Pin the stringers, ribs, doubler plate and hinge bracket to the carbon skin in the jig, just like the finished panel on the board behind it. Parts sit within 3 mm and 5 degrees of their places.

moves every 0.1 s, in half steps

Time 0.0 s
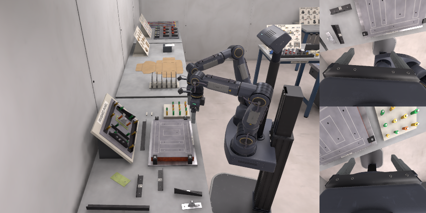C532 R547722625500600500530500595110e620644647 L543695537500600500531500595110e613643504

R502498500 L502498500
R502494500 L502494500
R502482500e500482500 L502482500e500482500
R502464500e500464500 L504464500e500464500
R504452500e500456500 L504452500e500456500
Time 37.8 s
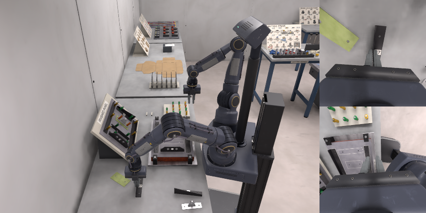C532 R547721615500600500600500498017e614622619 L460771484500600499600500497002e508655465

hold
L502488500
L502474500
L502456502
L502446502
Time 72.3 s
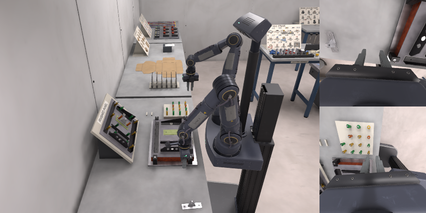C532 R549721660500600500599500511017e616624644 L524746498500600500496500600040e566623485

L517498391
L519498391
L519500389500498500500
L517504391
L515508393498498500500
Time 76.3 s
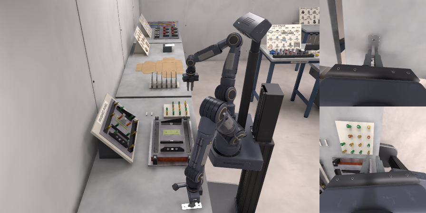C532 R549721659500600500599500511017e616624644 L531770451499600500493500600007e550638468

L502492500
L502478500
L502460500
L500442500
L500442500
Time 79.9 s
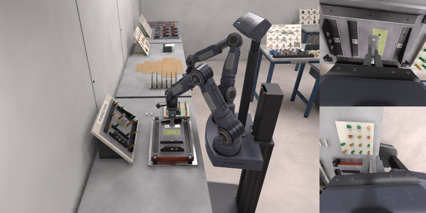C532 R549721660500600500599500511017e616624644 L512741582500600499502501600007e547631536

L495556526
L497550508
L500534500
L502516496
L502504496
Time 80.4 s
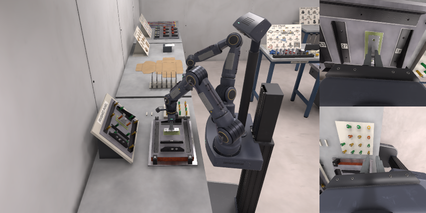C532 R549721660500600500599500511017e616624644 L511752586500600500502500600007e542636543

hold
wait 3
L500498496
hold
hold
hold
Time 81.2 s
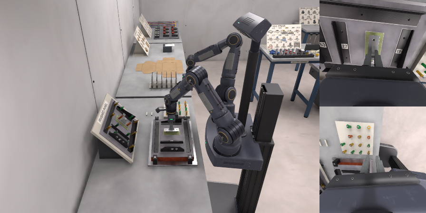C532 R549721660500600500599500511017e616624644 L511752586500600500502500600007e542636543

L502506498500502500500
L504514498
L504516500
L504512498
L502510498
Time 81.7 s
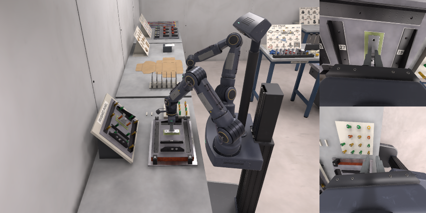C532 R549721660500600500599500511017e616624644 L512756586500600499502501600007e541638544

L502508498
hold
hold
hold
R496502498500494500511 L502500496500500500515
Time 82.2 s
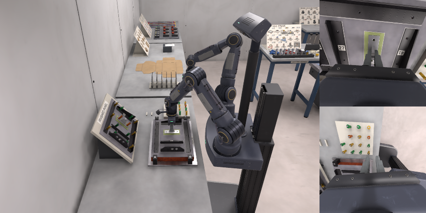C532 R549721660500600500599500511017e616624644 L512757586500600499502501600007e541639545

R487510494500486500500 L502496498
R473520491500474500500 L500482498
R461530487500462500500 L500466498
R452538484500452500500 L500452496
R446542484502446502500 L501446490
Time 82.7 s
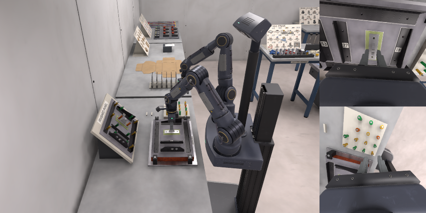C532 R539729657501600500590499543028e596620634 L512749586500600500502500600022e543635542

R441544485500442502500 L504452466
R439546485500442502500 L509464439
R439544485500444502500 L512474415
R440544483500442500500 L512474397
R442544483500440500500 L513472389
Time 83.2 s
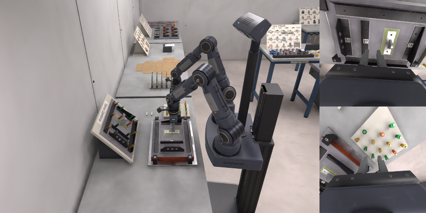C532 R524741654501600499560500580028e571624629 L514741569500600500502500600022e549627527

R443542485500442502500 L511474391
R443542485500444502500 L513472387
R445540486500448502500 L513472389
R455536489500456502500 L511472389
R465528492500464502500 L511472389
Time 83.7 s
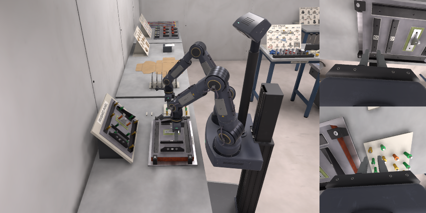C532 R508753650501600499512500599028e556633632 L517733536500600500502500600022e560621503

R477516493500476502500 L513474389
R486508496502486502500 L511474391
R494502499 L511474389
R498500498500498500500 L512472385
R502498498 L509472386
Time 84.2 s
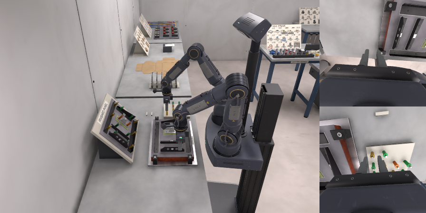C532 R505755650500600500502500600028e553636633 L520727510500600500503500600022e577621485

L507470388
L508470394
L509474404
L506482428
L503490454
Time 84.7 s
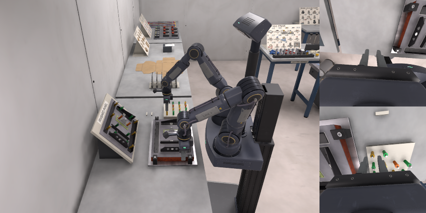C532 R505755650500600500502500600028e553636633 L522720483500600500503500600022e589622479

L501494478
hold
hold
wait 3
L502500502
hold
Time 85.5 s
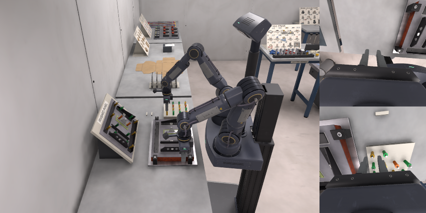C532 R505755650500600500502500600028e553636633 L522720481500600499502501600022e590622479

hold
hold
R502508498
R502516498
R502522498
R502524498
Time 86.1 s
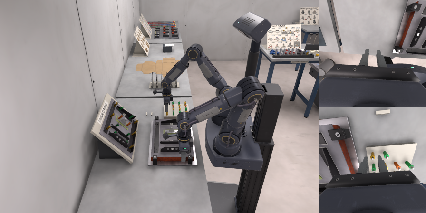C532 R505758649500600500502500600028e551637633 L522720481500600499502501600022e589622479

R502524498
R502520498
R502510500
hold
hold
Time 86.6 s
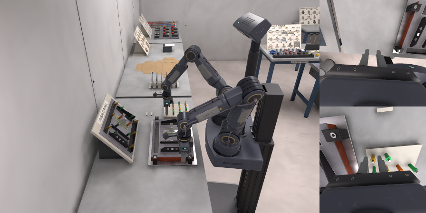C532 R505762649500600500502500600028e549640633 L522720481500600499502501600022e589622479

R502500500500500500472
hold
hold
hold
R502496500
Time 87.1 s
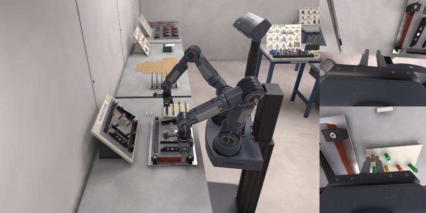C532 R505762649500600500502500600015e548640634 L522720481500600499502501600022e589622479

R502486500
R502476500
R502464500
R504456500
R504444500
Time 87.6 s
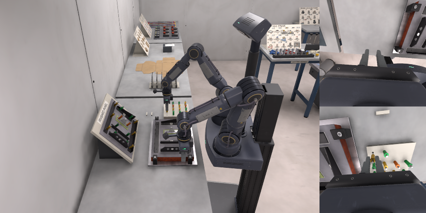C532 R506754649500600500502500600015e553636633 L522720481500600499502501600022e589622479

R502438500
R500450502
R500468500
R500484500
hold
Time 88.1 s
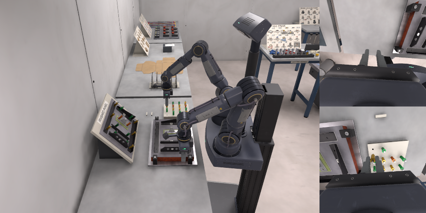C532 R505745649500600500502500600015e559631632 L522720481500600499502501600022e589622479

hold
hold
R502482496
R501464490
R497456473
R492458451
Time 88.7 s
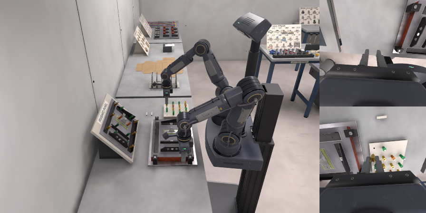C532 R505740648500600500502500600015e563629631 L522720482500600499502501600022e589622479

R487474422
R485494404
R482506393
R481506387e478502443
R481506389
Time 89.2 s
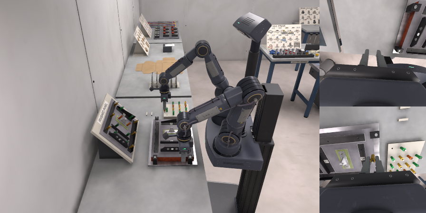C532 R500737621501600500502500600015e561627619 L522720481500600499502501600022e589622479

R481506391
R481508391
R482506397
R480506395
R481506391
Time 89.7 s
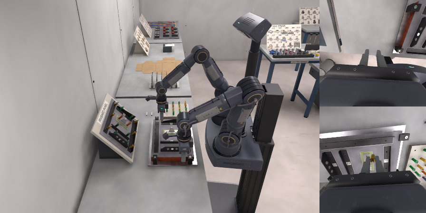C532 R495739592501600500502500600015e555631604 L522720481500600499502501600022e589622479

R481506387
R481506387
R480506393
R480506393
R480506395
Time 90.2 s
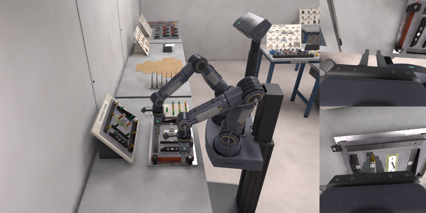C532 R490741562501600500502500600015e550638587 L522720481500600499502501600022e589622479

R481506403
R487510426
R494514451
R499522474
R501524494
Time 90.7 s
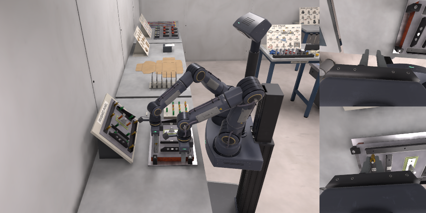C532 R486744544501600500502500600015e546647576 L522720481500600499502500600022e589622479

R502516502
hold
hold
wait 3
R504498504
hold
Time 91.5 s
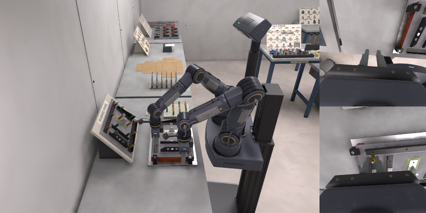C532 R486747544501600500502500600015e546648576 L522720481500600500502500600022e589622479

hold
hold
R502506502e501506492
R502516502
R502520500
R502518502
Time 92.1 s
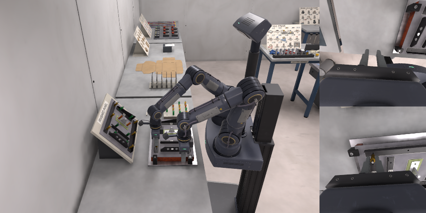C532 R486750544501600500502500600015e545649575 L522720481500600500502500600022e590622479

R502520502
R502522504
R504524504
R504524504
hold
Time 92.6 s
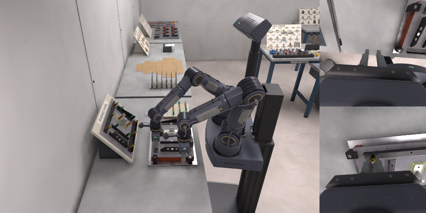C532 R486755544500600499502501600015e544651574 L522720481500600500502500600022e589622479

hold
R504504504 L502498502
R504500502
R504498502
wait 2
R504498502500500500514
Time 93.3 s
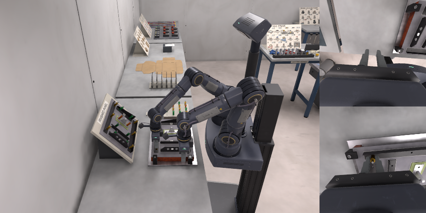C532 R486755544500600500502500600015e544651574 L522720481500600500502500600022e590623479

R504498502500500500509
hold
hold
R502498502
hold
R502490502
